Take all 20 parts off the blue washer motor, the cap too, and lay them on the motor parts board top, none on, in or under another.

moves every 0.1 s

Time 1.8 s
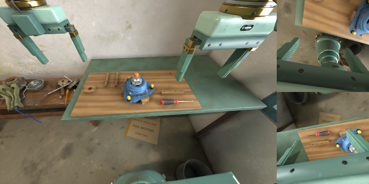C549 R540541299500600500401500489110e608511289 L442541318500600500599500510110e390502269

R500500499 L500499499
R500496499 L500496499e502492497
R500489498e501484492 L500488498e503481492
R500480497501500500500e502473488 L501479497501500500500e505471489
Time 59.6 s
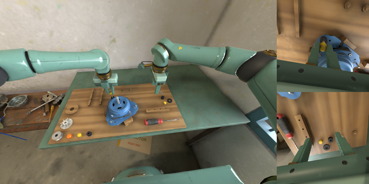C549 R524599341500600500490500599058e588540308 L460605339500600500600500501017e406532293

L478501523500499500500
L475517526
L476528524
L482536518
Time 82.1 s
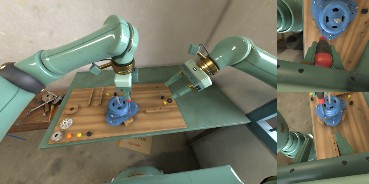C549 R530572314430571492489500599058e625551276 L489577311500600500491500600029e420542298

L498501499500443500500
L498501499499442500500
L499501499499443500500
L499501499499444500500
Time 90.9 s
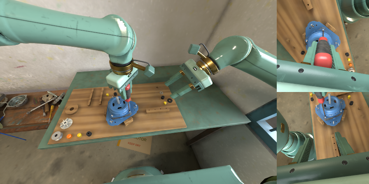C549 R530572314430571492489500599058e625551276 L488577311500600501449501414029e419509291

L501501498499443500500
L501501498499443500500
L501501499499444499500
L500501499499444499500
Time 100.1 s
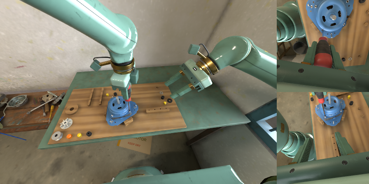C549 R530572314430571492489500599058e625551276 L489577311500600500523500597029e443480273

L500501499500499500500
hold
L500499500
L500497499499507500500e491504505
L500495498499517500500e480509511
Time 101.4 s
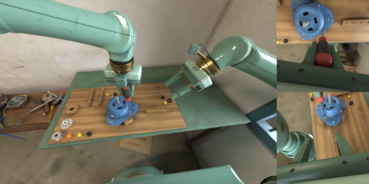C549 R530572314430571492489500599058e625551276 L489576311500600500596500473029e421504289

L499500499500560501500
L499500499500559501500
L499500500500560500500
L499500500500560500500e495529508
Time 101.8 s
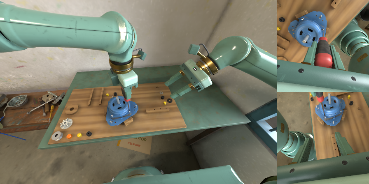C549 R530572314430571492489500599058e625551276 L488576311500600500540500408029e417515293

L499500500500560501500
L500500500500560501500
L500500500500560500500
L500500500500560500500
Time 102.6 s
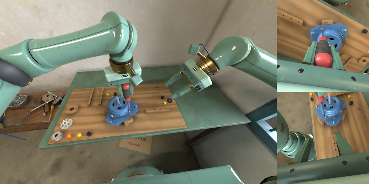C549 R530572314430571492489500599058e625551276 L488576311500600500402500482029e418536297

L500500500500560500500
L501499500500560500500e505513501
L502499500500561500500e503503501
L501500499500560501500e502499501
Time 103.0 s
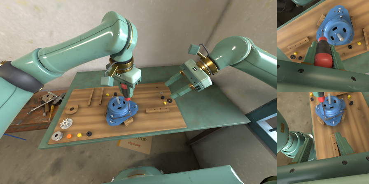C549 R530572314430571492489500599058e625551276 L488576312500600500424500565029e420542298

L501500499500560500500e501499500
L501499499500560500500e501500500
L501499498500560500500e502504500
L501500498500557500500
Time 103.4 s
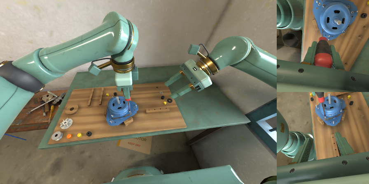C549 R530572314430571492489500599058e625551276 L489576311500600500503500600029e420542298

L501499499500536500500
L500500499500513501500
hold
hold
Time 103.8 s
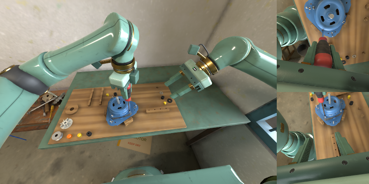C549 R530572314430571492489500599058e625551276 L489576311500600500535500594029e422545298

L500499500
L500500500
L499502499
L499505499
L500507499500499500500
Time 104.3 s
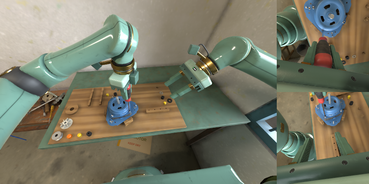C549 R530572314430571492489500599058e625551276 L489577311500600500535500594029e421546298

L500505500500493500500
L499503500499484500500
L499502500499468500500
L499501500500452500500
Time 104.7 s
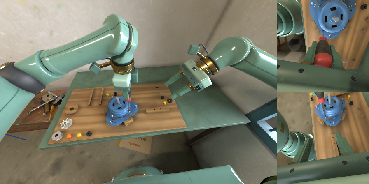C549 R530572314430571492489500599058e625551276 L489577311501600500501500600029e420543298

L499501499500444500500
L498501499500443500500
L498501499499443500500
L499501499499444501500
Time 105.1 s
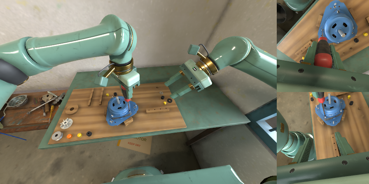C549 R530572314430571492489500599058e625551276 L488577312501600501426501567029e417533297

L499501498499443501500
L499501498499444500500
L499501498499444500500
L499501498499444500500
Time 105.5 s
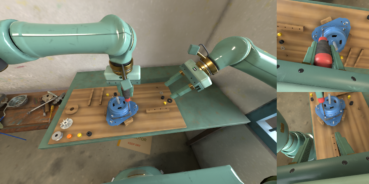C549 R530572314430571492489500599058e625551276 L488577311501600501401501490029e417522295

L500501498499444500500
L500501498498444500500
L501501498498444500500
L501501498499443500500
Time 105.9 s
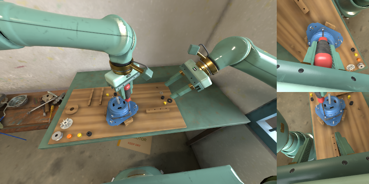C549 R530572314430571492489500599058e625551276 L488577311500600501441501419029e418511292

L501501498499444500500
L500501498499444500500
L500501498499443499500
L500501498499444499500
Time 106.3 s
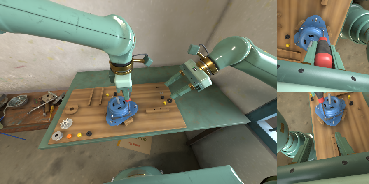C549 R530572314430571492489500599058e625551276 L488577311500600501521501402029e422501289

L501501499499444500500
L501500499499444500500
L501501499499444500500
L501501498499444500500
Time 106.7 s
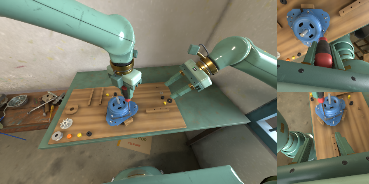C549 R530572314430571492489500599058e625551276 L488577311500600500586500450029e428492284

L501501499499444500500
L501501499499444499500
L500500499499444499500
L501500499500444500500
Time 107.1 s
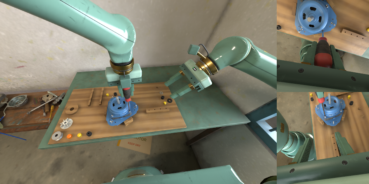C549 R530572314430571492489500599058e625551276 L488577311500600500595500530029e435484278

L501501499500444500500
L500501499500444500500
L500501499500444500500
L500501500500447500500
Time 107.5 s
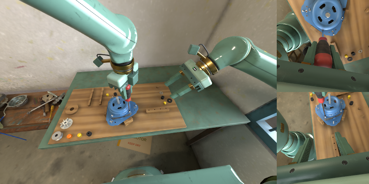C549 R530572314430571492489500599058e625551276 L489577311500600500541500591029e443480273

L499501500499467500500
L499501499499489500500
L500501498500499500500
hold
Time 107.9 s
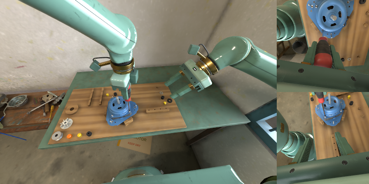C549 R530572314430571492489500599058e625551276 L489577311500600500522499597029e443480273

L500501499
L500499500500501500500
L500497499499507500500e491504505
L500495499499517500500e480510511
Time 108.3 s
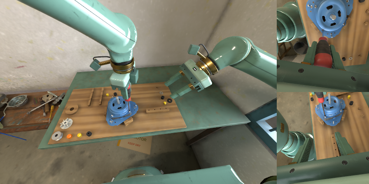C549 R530572314430571492489500599058e625551276 L489576311500600500529500596029e441480274

L500496498499536500500e463525524
L500499499500552500500e457538531
L499500500501558500500
L499500499500560500500
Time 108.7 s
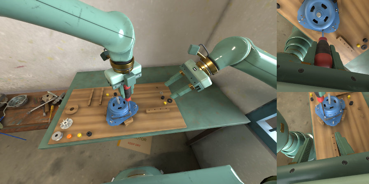C549 R530572314430571492489500599058e626551276 L489576311500600500587500549029e427493284

L500499498500560500500
L500500499500560500500
L499500499500559501500
L499500499500559501500
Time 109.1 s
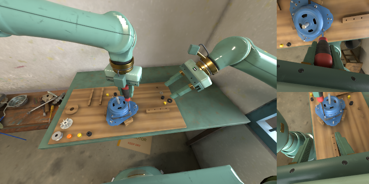C549 R530572314430571492489500599058e625551276 L488576311500600500593500463029e421504290

L499500499500560500500
L499500499500561500500
L499500500500560501500
L500500500500559501500
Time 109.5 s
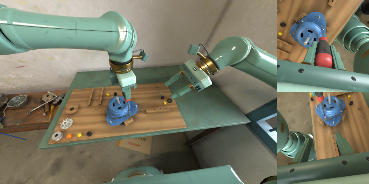C549 R530572314430571492489500599058e625551276 L488576311500600500529500404029e418515293

L500500500500560500500
L499500500500561500500
L499500500500560500500
L500500500500560501500
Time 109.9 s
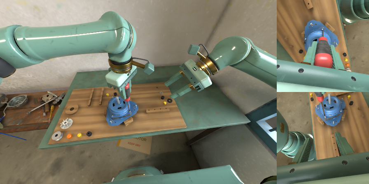C549 R530572314430571492489500599058e625551276 L488576311500600500444500417029e416526296

L500500500500560501500
L500500500500560500500
L500500500500560500500e504528503
L501500501500560500500
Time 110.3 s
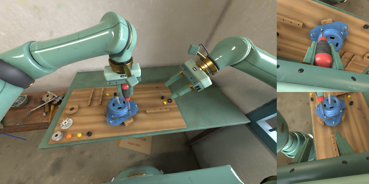C549 R530572314430571492489500599058e625551276 L488576311500600500400500493029e418536297

L501500501500560500500
L502499500500560500500e504510501
L501499499500561500500e502501501
L501499499500561501500e502499501
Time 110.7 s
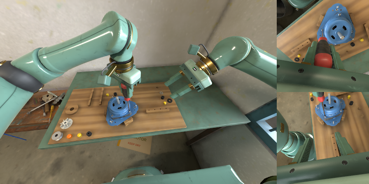C549 R530572314430571492489500599058e625551276 L488576311500600500432500573029e420542298

L501500499500560500500e501499500
L501500499500560500500e501500500
L501499499500560500500e502504500
L501499499500556500500
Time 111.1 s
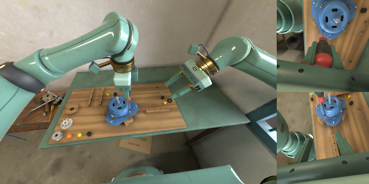C549 R530572314430571492489500599058e625551276 L489576312500600500514500599029e421543298

L501499499500536500500
hold
L500499500500502500500
hold
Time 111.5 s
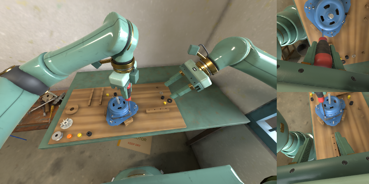C549 R530573314430571492489500599058e625551276 L489576312500600500535500594029e422545298

hold
L500500499
L500501499
L500502499
L500505499
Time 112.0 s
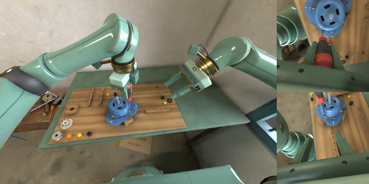C549 R530573314430571492489500599058e625551276 L489577311500600500535500594029e422546298

L501506500500499500500
L501504500500493500500
L500502500500484500500
L499501500500468499500
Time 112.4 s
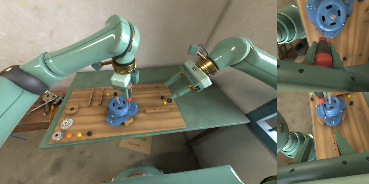C549 R530573314430571492489500599058e625551276 L489577312500600500524500597029e421544298

L499501500500454499500
L499501500500446500500
L499501499500445500500
L499501499500445500500
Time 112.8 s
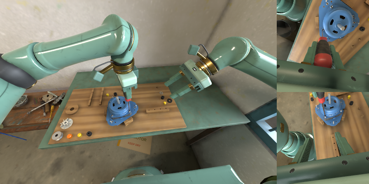C549 R530573314430571492489500599058e625551276 L489577312501600500452500588029e418536298

L499501499500445500500
L499501499499444500500
L500501499499445500500
L500501498499445500500
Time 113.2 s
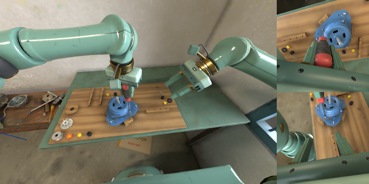C549 R530573314430571492489500599058e625551276 L489577312501600501403500525029e417525296

L500501498499445500500
L500501498499445499500
L500500498499445499500
L501500498499445499500
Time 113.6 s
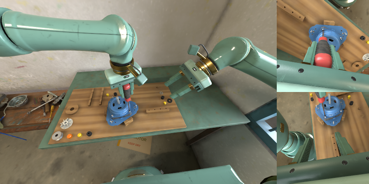C549 R530573314430571492489500599058e625551276 L488577312500600501416501446029e418515294

L501501498499446499500
L501501498499445499500
L501501499499445499500
L501501499499446499500
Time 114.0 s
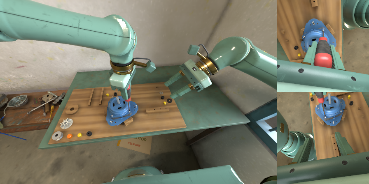C549 R530573314430571492489500599058e625551276 L489577311500600501482501402029e421505290

L501501499499446499500
L501501499500446500500
L501500499500445500500
L501500499499445499500
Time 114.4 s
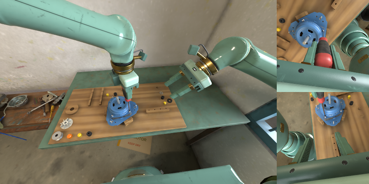C549 R530573314430571492489500599058e625551276 L489577311499600501558501419029e426496286

L501501499499445499500
L501501498500445499500
L501500498500445499500
L501500499499446499500
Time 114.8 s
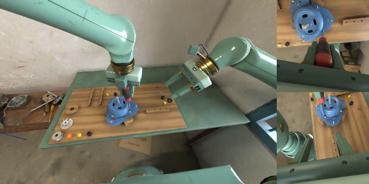C549 R530573314430571492489500599058e625551276 L489577311500600501599501488029e432487281

L501501499499446499500
L501501499500445499500
L501501499500445500500
L501501500500445499500
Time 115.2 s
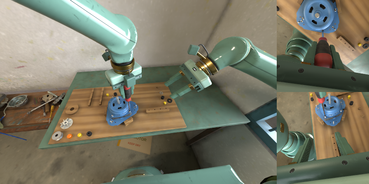C549 R530573314430571492489500599058e625551276 L489577312500600500583500555029e441481275

L501500500500445499500
L500501499500446499500
L500501499500450499500
L500501499500468499500
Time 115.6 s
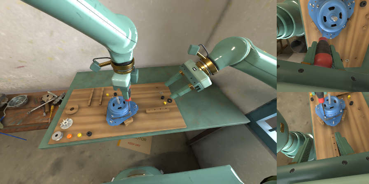C549 R530573314430571492489500599058e625551276 L489577312500600500517500599029e443480273

hold
hold
hold
L500494499500507500500
